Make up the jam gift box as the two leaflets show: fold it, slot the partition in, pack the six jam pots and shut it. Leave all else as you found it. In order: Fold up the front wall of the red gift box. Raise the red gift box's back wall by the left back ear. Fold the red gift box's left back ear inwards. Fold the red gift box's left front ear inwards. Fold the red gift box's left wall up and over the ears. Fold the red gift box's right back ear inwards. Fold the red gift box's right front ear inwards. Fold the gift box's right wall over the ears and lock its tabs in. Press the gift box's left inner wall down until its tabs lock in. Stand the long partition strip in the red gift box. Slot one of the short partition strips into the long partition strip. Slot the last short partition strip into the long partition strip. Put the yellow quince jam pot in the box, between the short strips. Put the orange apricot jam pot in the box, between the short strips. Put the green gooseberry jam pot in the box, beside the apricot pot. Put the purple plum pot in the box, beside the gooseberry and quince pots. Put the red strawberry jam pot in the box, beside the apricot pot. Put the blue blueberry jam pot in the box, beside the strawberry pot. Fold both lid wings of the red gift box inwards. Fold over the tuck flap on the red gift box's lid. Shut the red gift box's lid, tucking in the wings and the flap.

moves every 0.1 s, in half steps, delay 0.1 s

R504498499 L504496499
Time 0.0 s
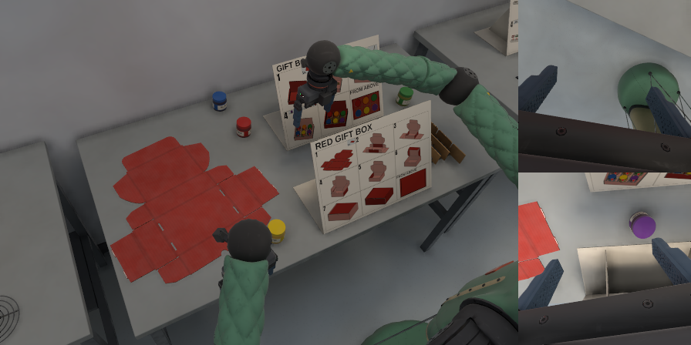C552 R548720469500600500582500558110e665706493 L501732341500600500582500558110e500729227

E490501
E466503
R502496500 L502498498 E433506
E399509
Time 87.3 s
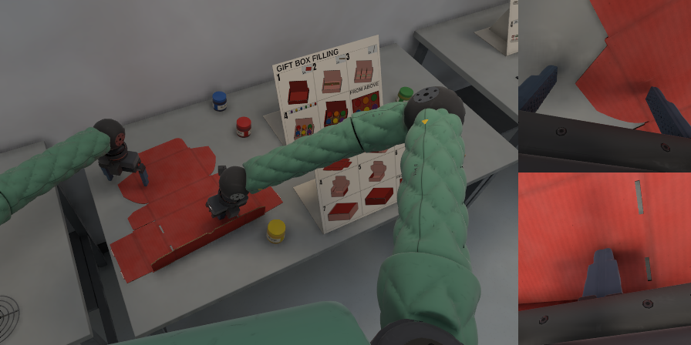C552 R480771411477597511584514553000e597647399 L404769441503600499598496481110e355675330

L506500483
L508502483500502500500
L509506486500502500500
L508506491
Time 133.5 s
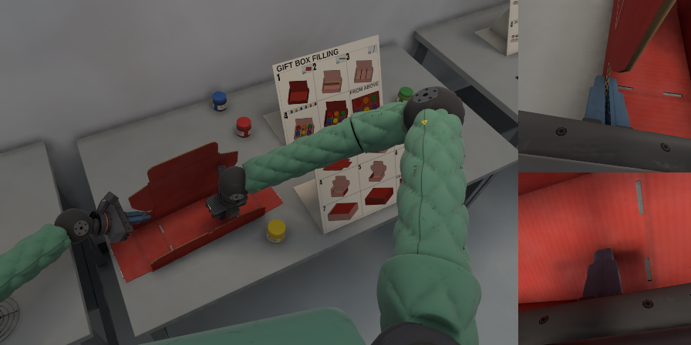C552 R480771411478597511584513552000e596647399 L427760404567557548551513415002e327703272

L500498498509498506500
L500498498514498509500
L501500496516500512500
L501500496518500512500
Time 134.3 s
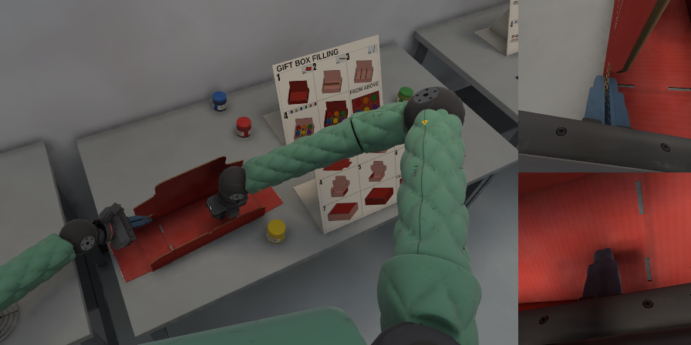C552 R480771411478597511584514552000e596647399 L429761402560554559548535420003e326704268

L501502496518498510500
L501500496516498510500
L498500498516500510500
L498500498515500507500
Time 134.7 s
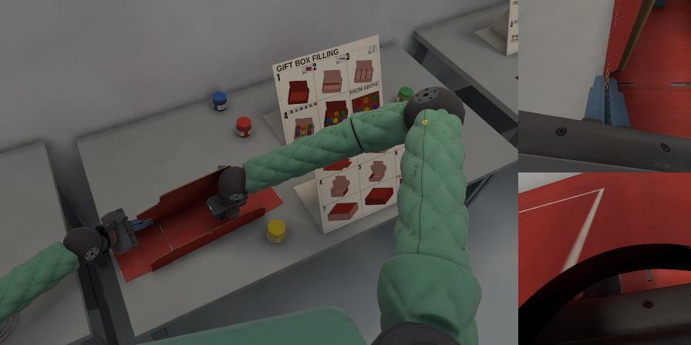C552 R480771411478597511584514552000e596647399 L429761401556551565546546424003e327708264

L498500498513498507500
hold
hold
hold
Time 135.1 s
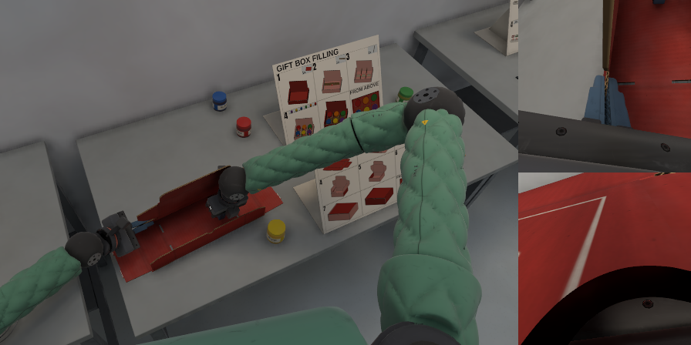C552 R480771411477597511584514552000e596647399 L429761400555550567545550426003e328711262

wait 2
L498500500507500504500
L498500498511500506500
L498500498512500509500
L499502496514500509500
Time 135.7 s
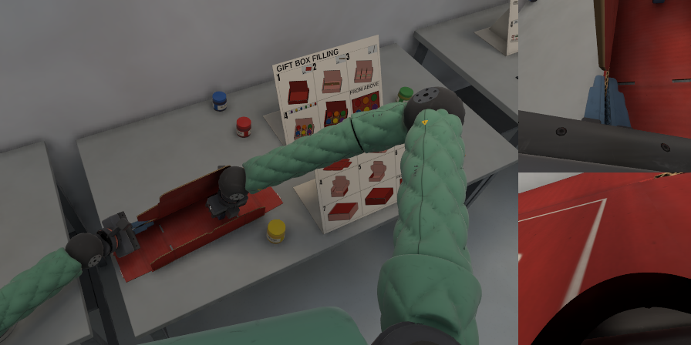C552 R480771411477597511584514552000e596647399 L430762400554548569544554428003e329713261

L499502496514500509500
L499502496514498509500
L499502496516498510500
L499502496514500509500
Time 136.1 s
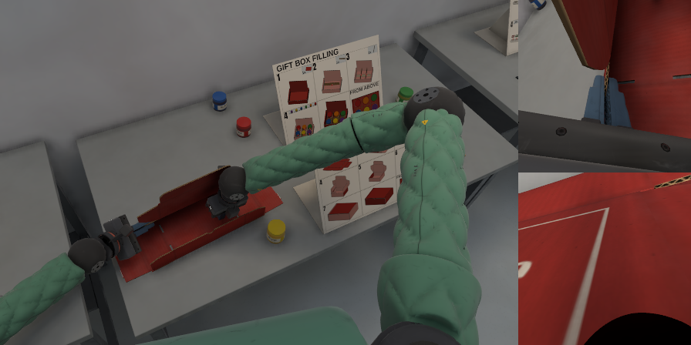C552 R480771411477597511584514552000e596647399 L430762399552545573541562433004e331718257

L498500498509500506500
hold
hold
hold
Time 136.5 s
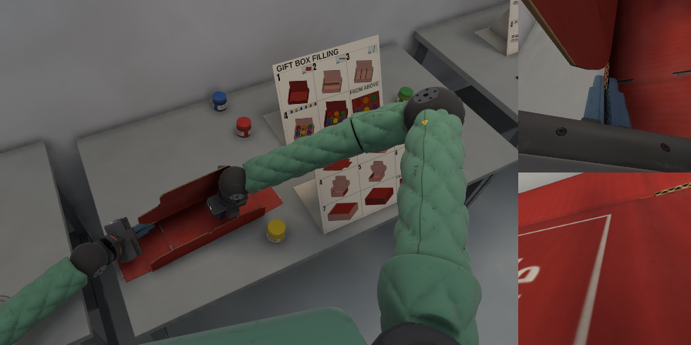C552 R480771411477597511584514552000e596647399 L430762399551544574539565435004e332719256

hold
L496498499502498500500
L496498501498498498500
L495496503493500494500
L495496505489500494500
L494494507486498491500
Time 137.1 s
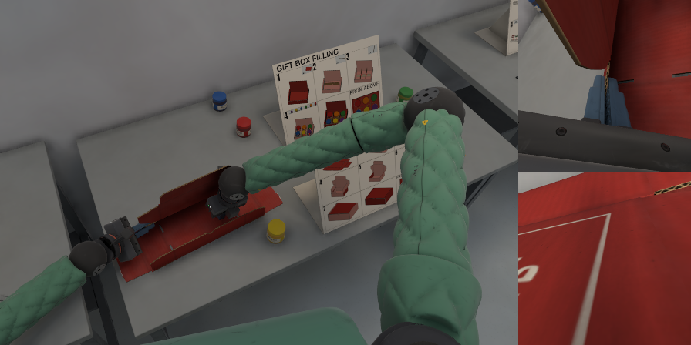C552 R480771411477597511584514552000e596647399 L430762399552546572541560432003e330715259

L494494507484498490500
L492492509482498490500
L492492511480498488500
L492492511480498488500e489456541
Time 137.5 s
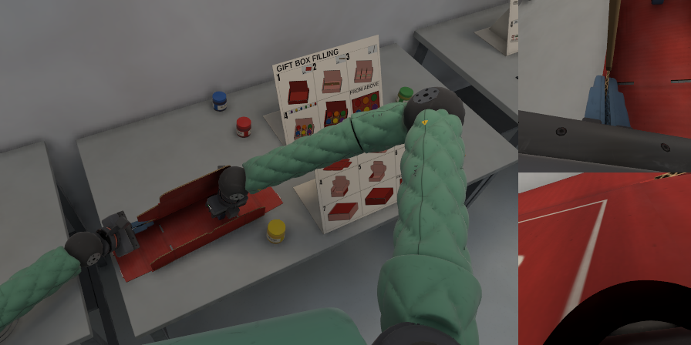C552 R480771411478597511584514552000e596647399 L429761401557551564546545424002e326706266

L492492511480498488500
L491494512478498487500
L492494511478498489500
L492496511478498489500
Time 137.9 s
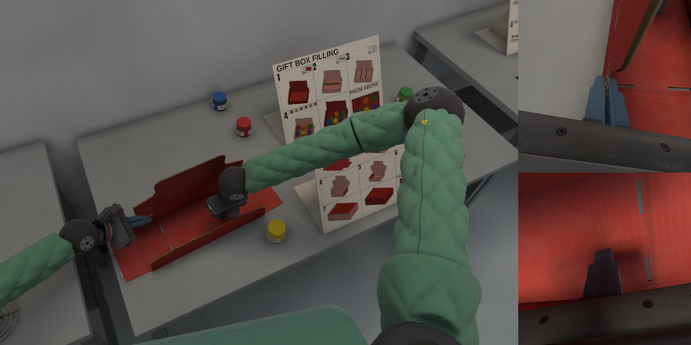C552 R480771411478597511584514552000e596647399 L428761403563555555550526417002e325699272

L494496511478498489500
L494496511480498490500
L494496509482498490500
L494496507486494491500
